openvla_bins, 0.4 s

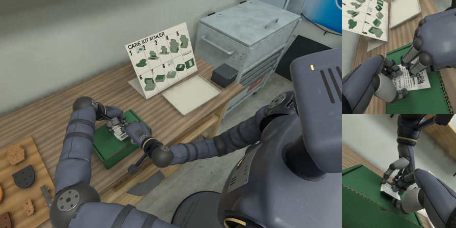R -184 81 770, -47 9 88, -48 -86 -17, 13, tips 15 31 124, 24 59 125, 6 59 125, -10 42 58, -22 41 53. L -236 59 793, -10 70 71, -45 60 -66, 35, tips 15 -21 124, 21 -70 125, 4 -73 125, -12 -73 122, -27 -75 109. Base. Camera 1578, 4 -63 -78

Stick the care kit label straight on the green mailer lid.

127 128 129 87 157 103 68 129 123 128 128 130 128 128 130 128 128 127 131 128 128 131 128 128 128 128 128 128 123 128 128 128 128 127 128 128 128 128 128 128 128 128 128 128 128 128 128
